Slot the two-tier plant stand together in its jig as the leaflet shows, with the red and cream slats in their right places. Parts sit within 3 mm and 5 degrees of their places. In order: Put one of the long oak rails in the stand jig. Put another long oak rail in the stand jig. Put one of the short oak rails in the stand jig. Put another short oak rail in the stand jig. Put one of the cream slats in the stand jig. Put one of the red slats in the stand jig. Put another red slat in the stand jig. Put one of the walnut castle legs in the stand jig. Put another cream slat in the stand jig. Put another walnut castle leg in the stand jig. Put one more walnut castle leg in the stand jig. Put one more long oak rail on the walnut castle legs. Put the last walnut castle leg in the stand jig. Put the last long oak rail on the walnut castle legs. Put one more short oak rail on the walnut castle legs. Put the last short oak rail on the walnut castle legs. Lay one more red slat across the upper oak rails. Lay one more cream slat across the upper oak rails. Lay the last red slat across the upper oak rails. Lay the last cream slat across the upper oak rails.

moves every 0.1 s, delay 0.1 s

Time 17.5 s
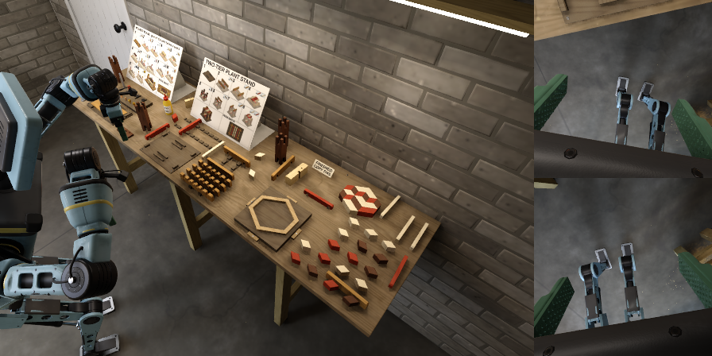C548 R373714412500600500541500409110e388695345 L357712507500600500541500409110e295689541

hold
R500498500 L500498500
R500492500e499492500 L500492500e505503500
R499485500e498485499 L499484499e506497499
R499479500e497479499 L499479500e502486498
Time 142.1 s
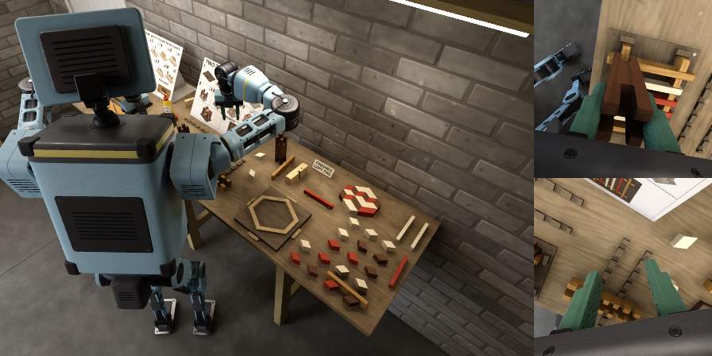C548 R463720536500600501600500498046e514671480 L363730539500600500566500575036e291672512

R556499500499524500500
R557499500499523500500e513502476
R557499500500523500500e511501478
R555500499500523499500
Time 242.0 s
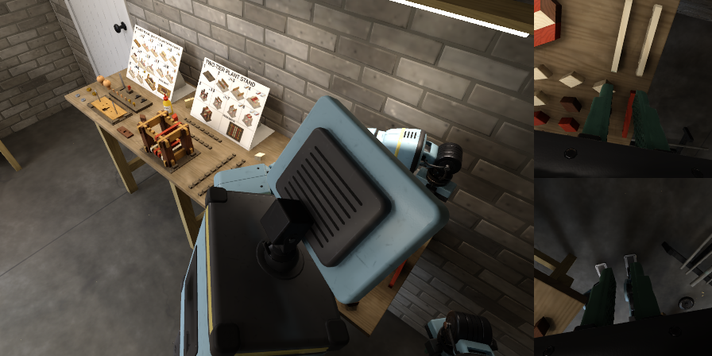C548 R607744312500600500514501401017e583679239 L627721421499600500575501434022e554673446

hold
hold
hold
hold
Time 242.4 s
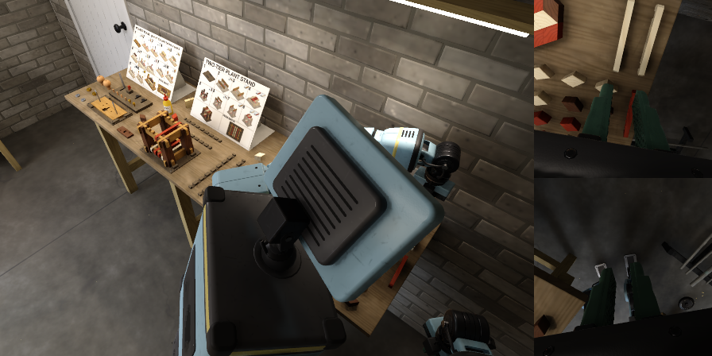C548 R606744312500600500514500401017e583679239 L626721421500600500575500434022e554673447

hold
hold
L497510501500500500522
L495522503
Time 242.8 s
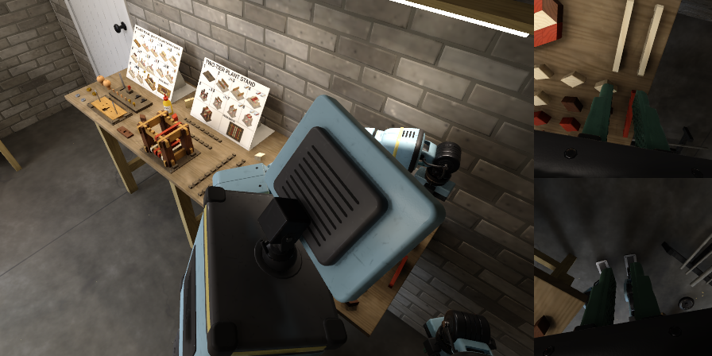C548 R606744312500600500515500401017e583679239 L626721421500600500575500434022e554673447

L496535504
L497541503
L497542501
L498536500
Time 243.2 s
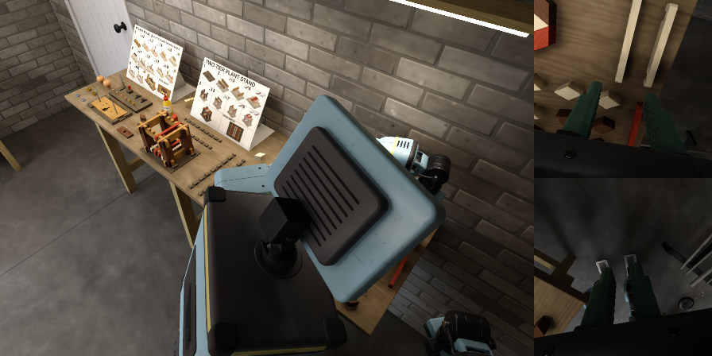C548 R606744312500600500515500401017e583679239 L624736422499600500575500434044e552679449

L500529501500499499500
L501523502
L501513501
L501504500
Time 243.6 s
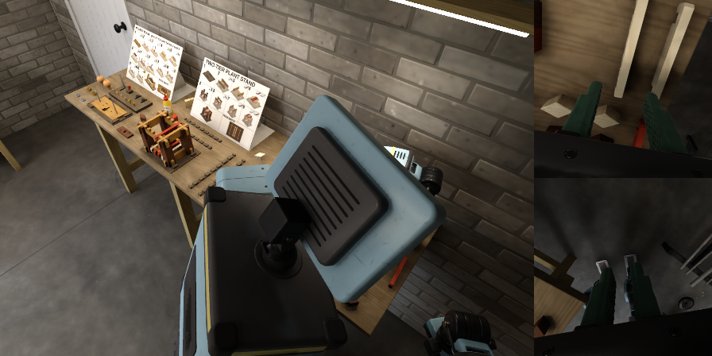C548 R606744312500600500515500401017e583679239 L624748423500600500576500435044e552685449

hold
hold
L503509502500501500477
L505519504
L506526506
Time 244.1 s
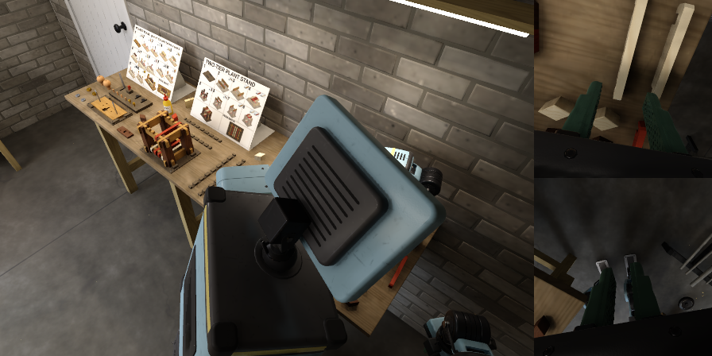C548 R606744312500600500514500401017e583679239 L625750423500600500576500435044e552686449

L506527506
L504526503
L502522501
L501517501
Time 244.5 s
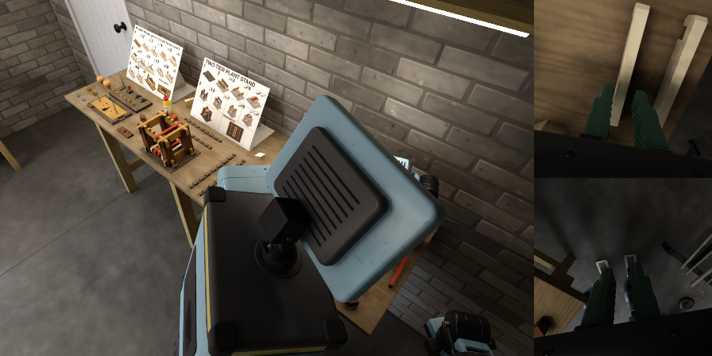C548 R606744312500600500514500401017e583679239 L627761425500600500575500434021e554692446

L499513500
hold
L500502500
L500500500
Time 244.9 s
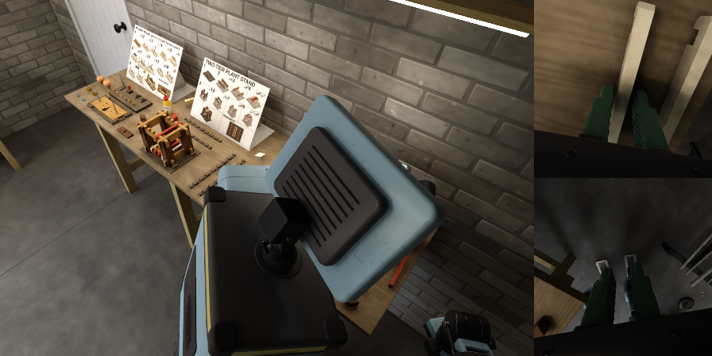C548 R606744312500600500515500401017e583679239 L627766425500600500575500434021e554695445

hold
L500500500500500500479
hold
hold
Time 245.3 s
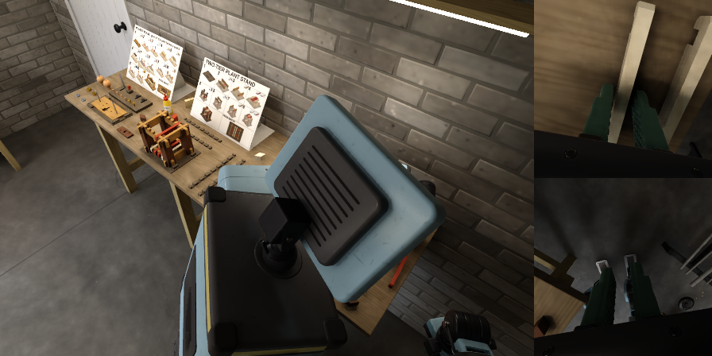C548 R606744312500600500515500401017e583679239 L627766425500600500575500434017e554695445

hold
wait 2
L499488500
L498475500500499500500
L497465504500494500500
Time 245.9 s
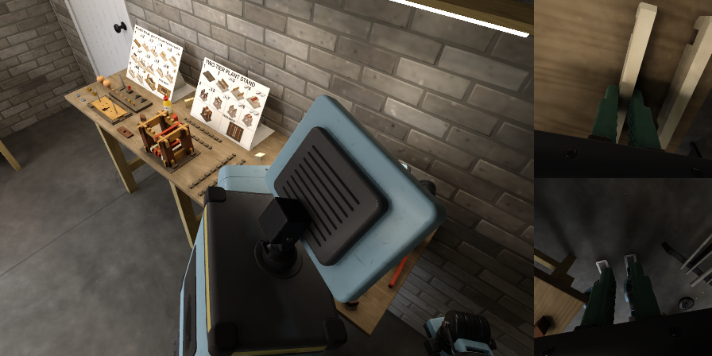C548 R606744312500600500514500401017e583679239 L627765425500600500575500434011e554694445

L492463510500489501500
L485464516500485501500
L478469521500483500500
L472476524500482500500e473485528
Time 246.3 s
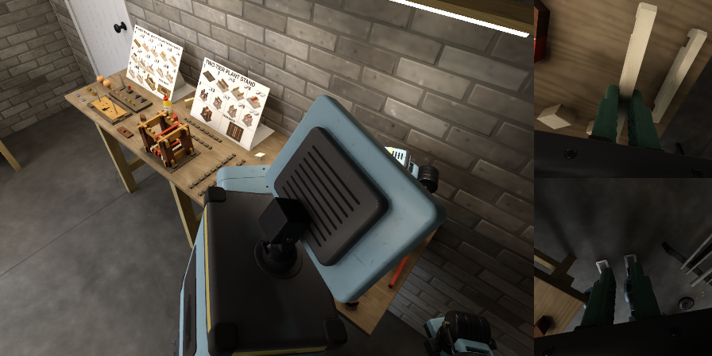C548 R606744312500600500514500401017e583679239 L623750429500600500584500446011e550687451

L469480525500482500500
L467484522500482501500
L466488520499482501500
L465491519499482500500
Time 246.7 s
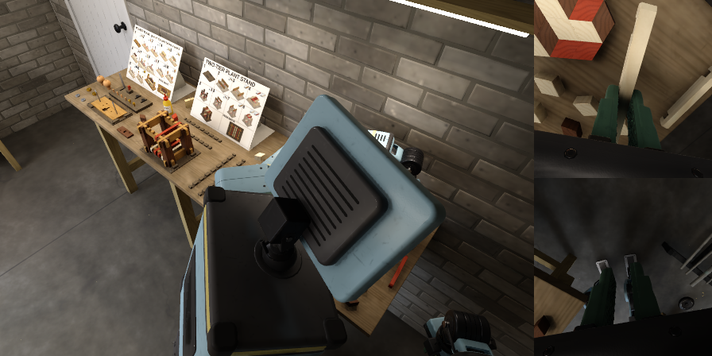C548 R606744312500600500515500401017e583679239 L610740439500600501595500470011e537682463

L464494518500482500500
L463499517500482501500
L465505517500483501500
L472513513500485501500
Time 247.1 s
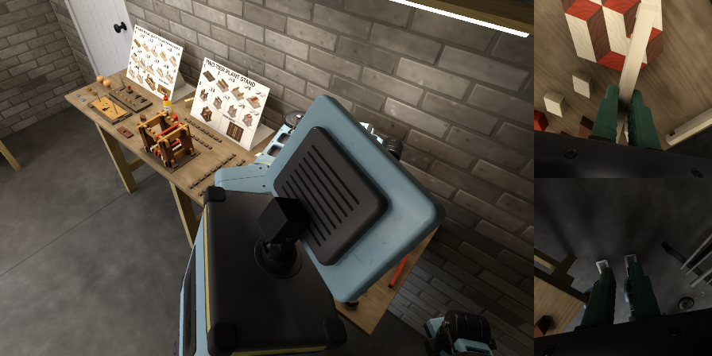C548 R606744312500600500515500401017e583679239 L595738447500600500600500497011e522681472

L481517507500488500500
L490512503500493500500
hold
hold
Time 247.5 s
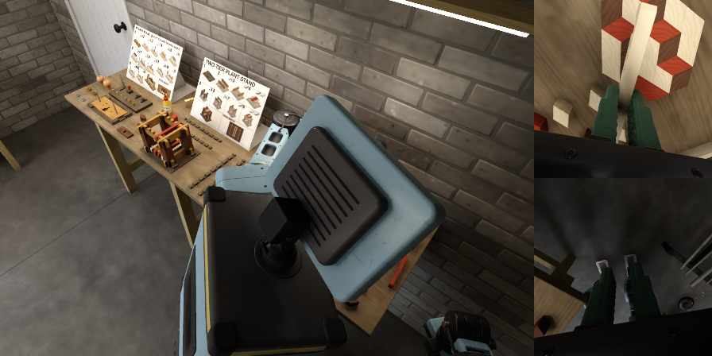C548 R606744312500600500514500401017e583679239 L586743450500600500599500515011e513683476

hold
B499501503
B496504511
B492507523
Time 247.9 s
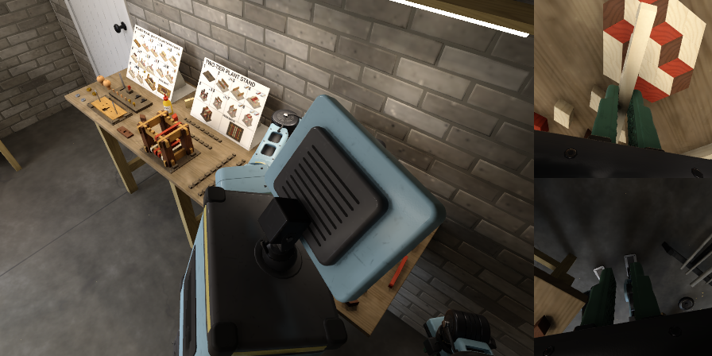C548 R606744313500600500515500401017e583679239 L585743451500600500599500515011e513683476

B488511536
B484515548
B480518558
B477519565
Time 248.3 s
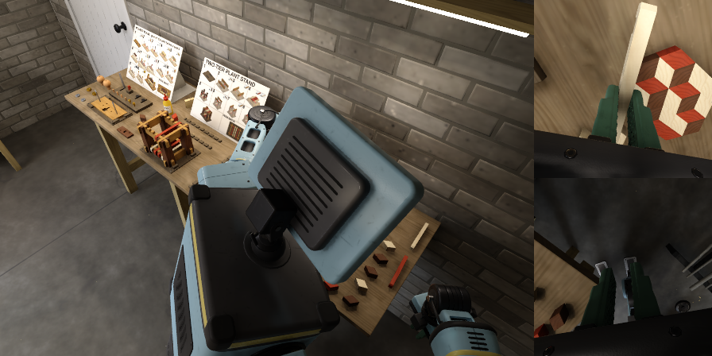C548 R601744331500600500527500404017e587679253 L564743466500600500596500527011e493683481

B475521571
B473522575
B473523577
B473523577
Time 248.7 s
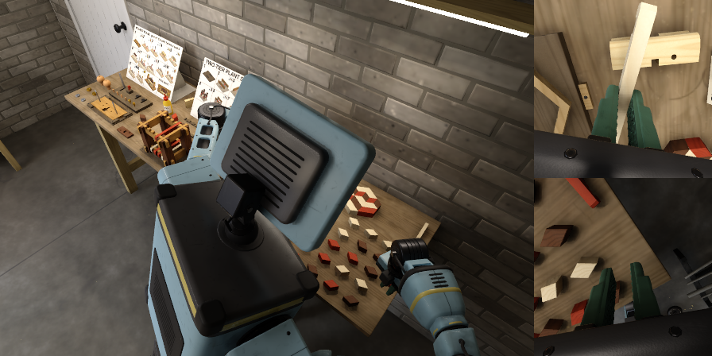C548 R586744363500600500547500412017e589679282 L521743486500600500588500547011e450683486

B474522576
B475520571
B478519564
B481517556
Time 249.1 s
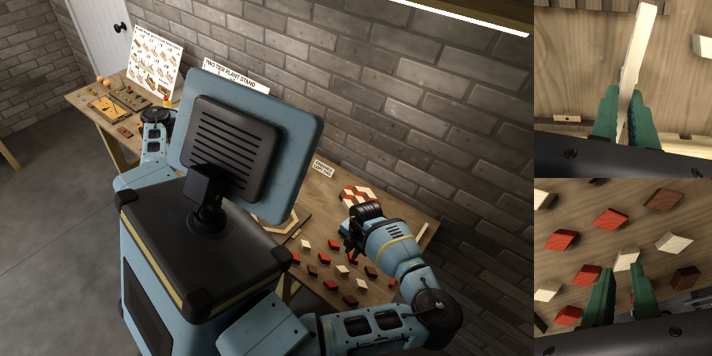C548 R564744391500600500565500424017e585679313 L473743497500600500576500565011e404683481

B484514547
B488510536
B492507523
L502500499500500501500 B496503510
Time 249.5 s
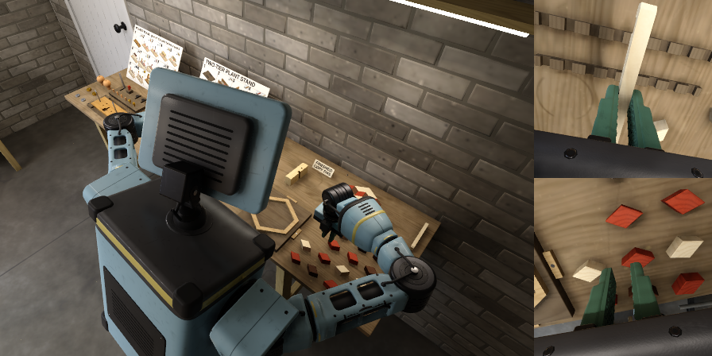C548 R549743405500600500574500433017e578679332 L445743498500600500567500574011e375683472

hold
hold
hold
hold
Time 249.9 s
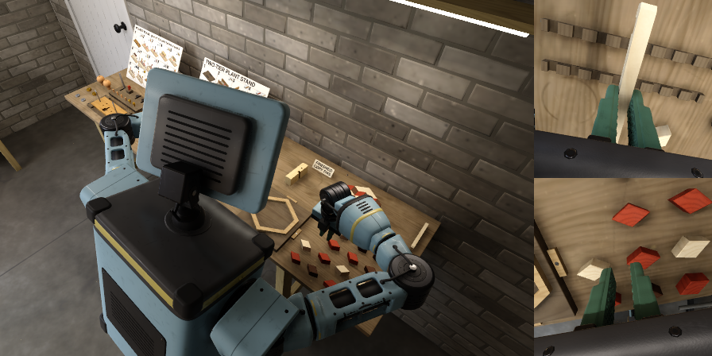C548 R548744405500600500575500434017e578679334 L444743498499600500566501575011e372683471

hold
hold
hold
R512499495500500500527 L498488502500493500500
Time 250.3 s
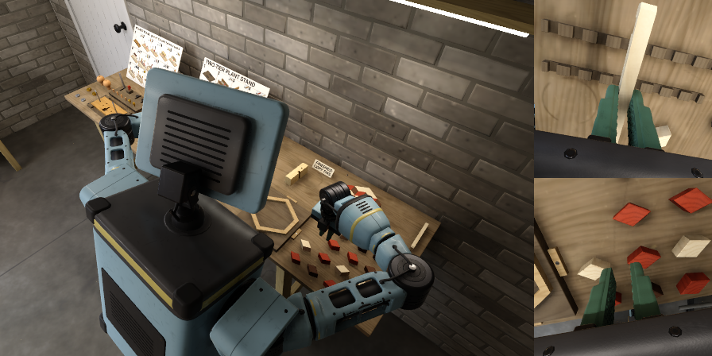C548 R548744405500600500575500434017e577679334 L444743498499600500566500575011e372683471

R525498489500499500500 L495475505500485500500
R537497485 L487465511500478500500
R544498483500498500500 L477464518500473500500
R547499481500498500500 L467467524500469500500
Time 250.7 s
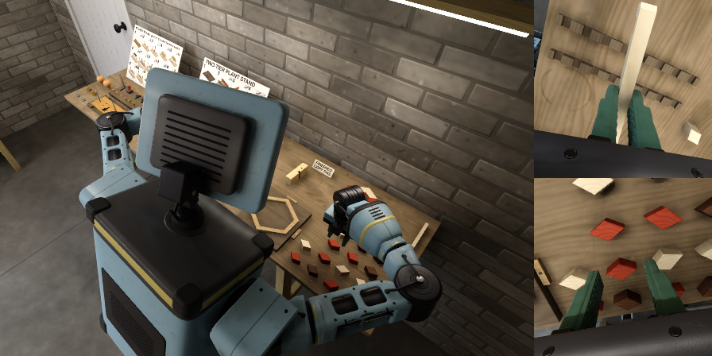C548 R560743400500600500576500434044e579679328 L439732501500600500546500589011e370680470

R548501479500498500500 L462473527500468500500
R549501477500498500500 L459479530500468500500
R549502477500498499500e502498477 L457484532500469501500
R550503477500498499500 L457488532500469501500
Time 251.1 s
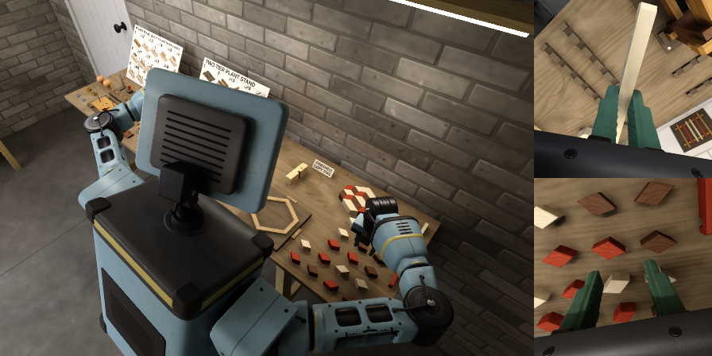C548 R580743391499600500578501437044e581680316 L423721513500600499500501600011e364678467

R549504478 L456492532500468501500e494497496
R544506481499498500500 L455496534501468500500e496494498
R537509484 L455502535501469500500
R526514488 L460508531500472501500
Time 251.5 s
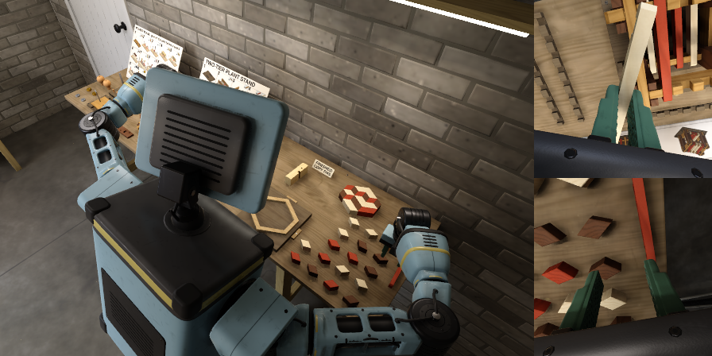C548 R600745383499600500580501439044e581679309 L404719527500600499454501589011e361677465

R518510493501499499500 L468509526501476501500
R509508497 L477514519501482501500
L485515512501487501500
R500500500 L493510506501493500500
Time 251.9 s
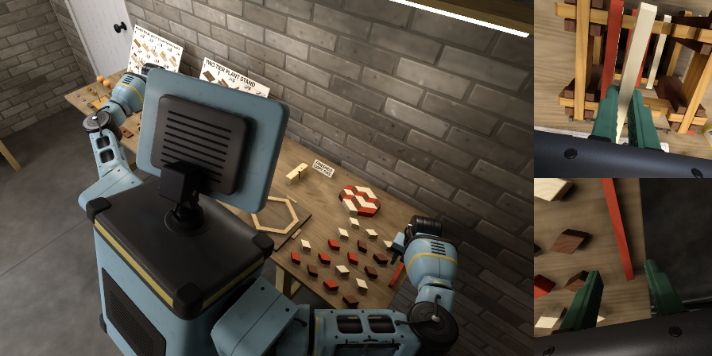C548 R607749380500600500580500440044e581682308 L391723537500600499428501569011e363677466

L497504502500497500500
hold
hold
hold
hold
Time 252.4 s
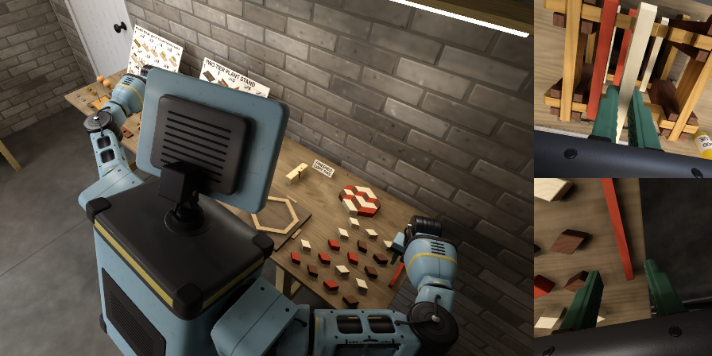C548 R607749380500600500580500440044e581682308 L390725538500600499425500566011e363678467

R502509502500500500477
R503518503
R503524503499501500500 L501500500
R503524503
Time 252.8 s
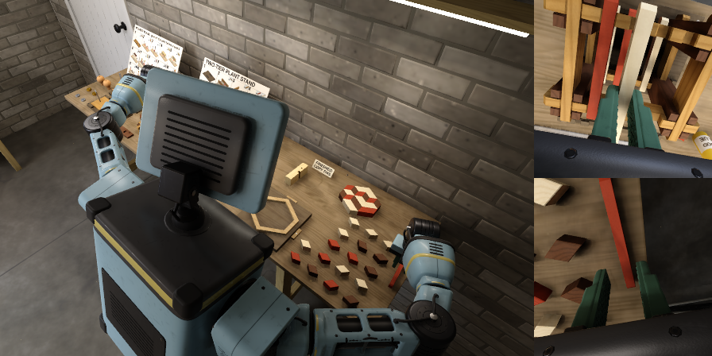C548 R608754380500600500580500440022e581684309 L390725538500600499425500566011e363678467

R502523501
R500520500
R500516501
R500513502
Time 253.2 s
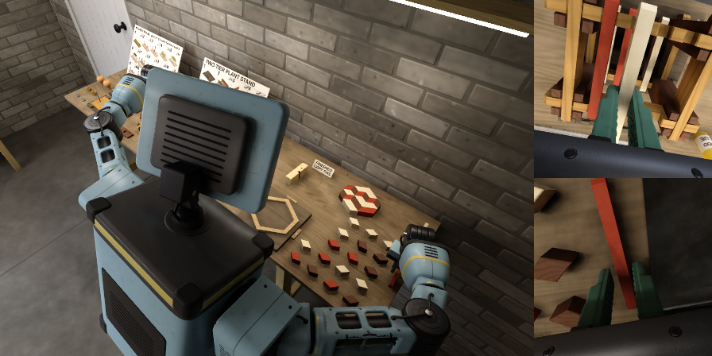C548 R608764381500600499580500440021e581688312 L390725538500600499425500566011e363678467

R501507501
hold
hold
hold
R500500500500500500479
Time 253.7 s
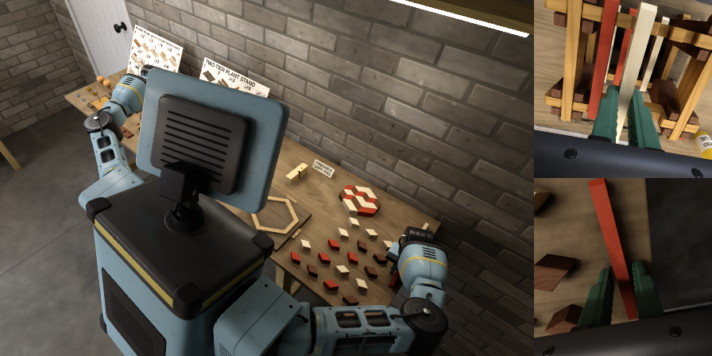C548 R608766381500600499580500440021e581689313 L390725538500600499425500566011e363678467

hold
hold
hold
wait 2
R500487500
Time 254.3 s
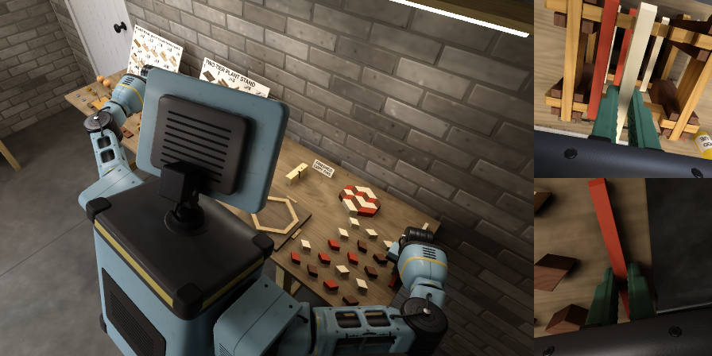C548 R609766381500600499580500440011e581689313 L390725538500600499425500566011e363678467

R498474500
R492463504
R484460510e501481501
R475463519e500482507
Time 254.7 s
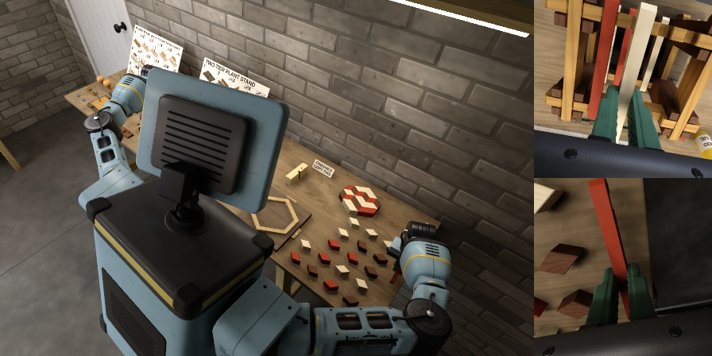C548 R607757382500600500580500440011e581686311 L390725538500600499425500566011e363678467

R467470526e499486515
R464478530
R465482532
R464485534
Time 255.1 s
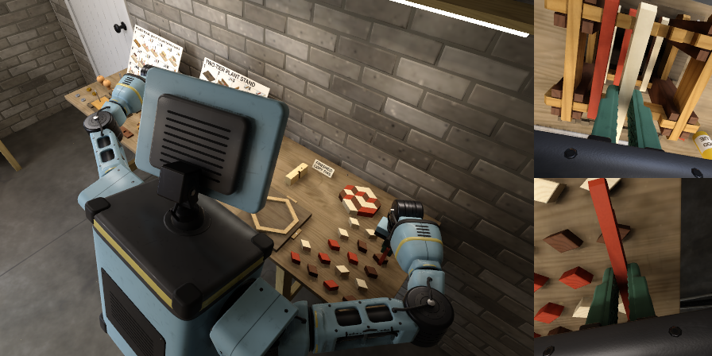C548 R594743392500600500580499440011e581679317 L390725538500600499425500566011e363678467

R462483536
R461485538
R462487538501501500500e490492538
R464489536501507500500e489491535
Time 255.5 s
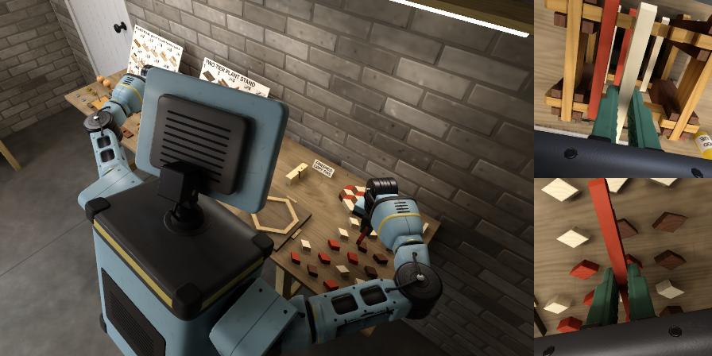C548 R578736407500600499580500440011e578677330 L390725538500600499425500566011e363678467

R466489533501514500500
R469489533500517500500
R469488534500518500500
R468489534500518500500
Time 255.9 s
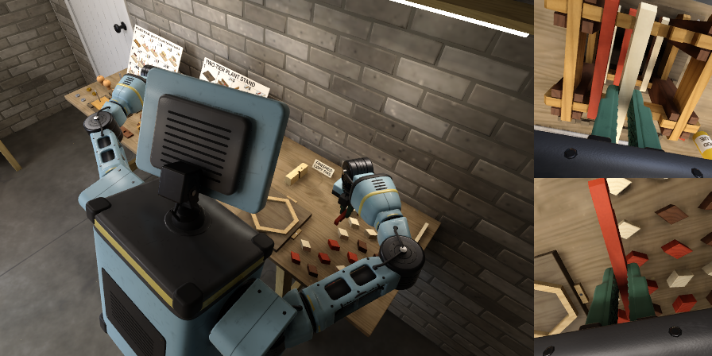C548 R564732422500600500568500427011e573674346 L390725538500600499425500566011e363678467

R467489534501519500500
R468489534501519500500
R468491534501518500500
R469493535501518500500
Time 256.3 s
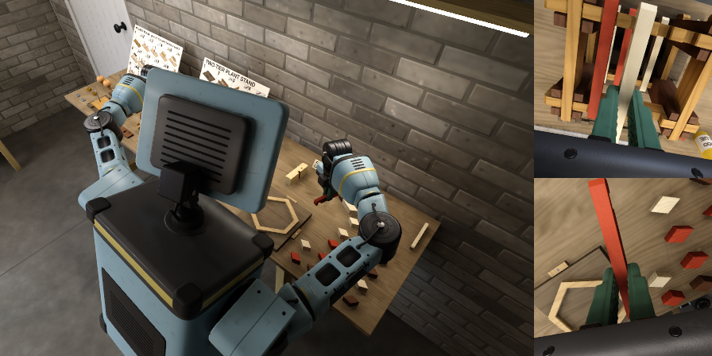C548 R550727437500600500545500411011e563672361 L390725538500600499425500566011e363678467

R471495535501517500500
R474497530500515500500
R479499524500512500500
R488500513501507500500
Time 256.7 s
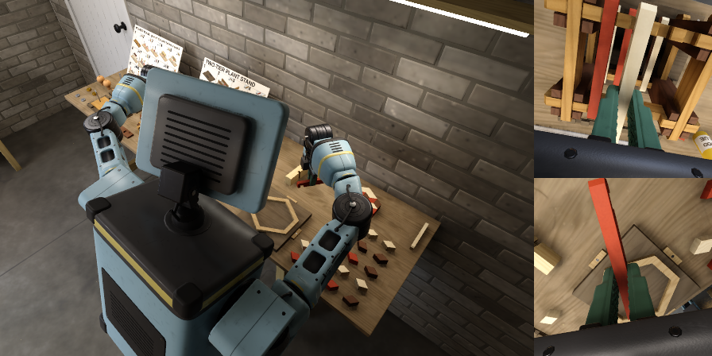C548 R537725451500600500521500402011e549671375 L390725538500600499425500566011e363678467

R496500504
hold
R501500500500500500500
hold
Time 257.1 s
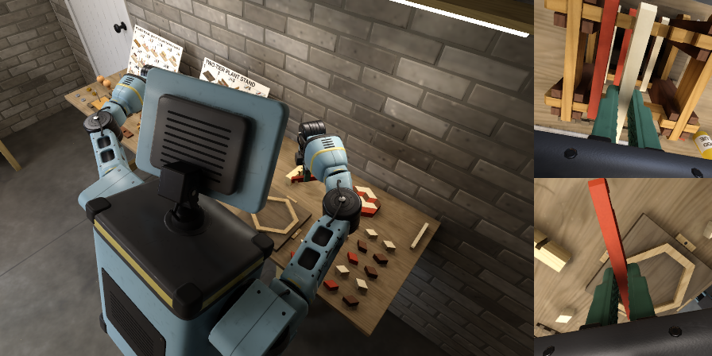C548 R534725454500600501515501401011e546671378 L390725538500600499425500566011e363678467

hold
L500504499
L500508497
L500510498
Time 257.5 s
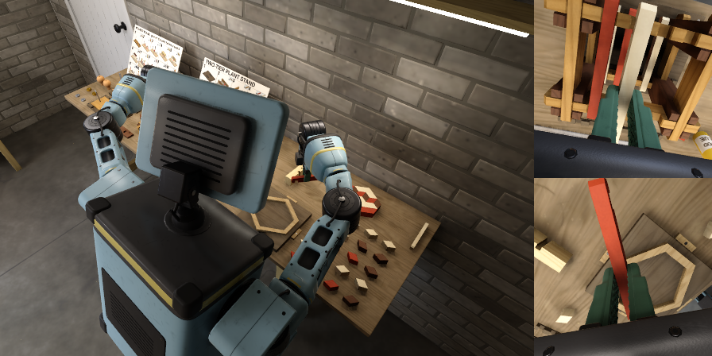C548 R534725455500600501515501401011e545671378 L390726538500600499425500566011e363678467

L500510500
L500507500
hold
hold
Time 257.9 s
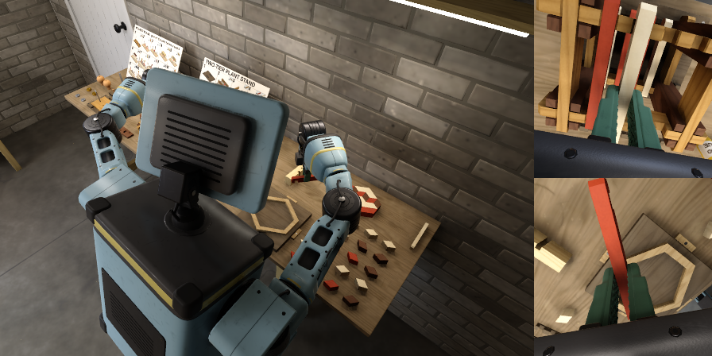C548 R534725454500600501515501401011e545671378 L390730538500600499425500566011e362679466

L500502500
L501505501
L501507501
L501509500
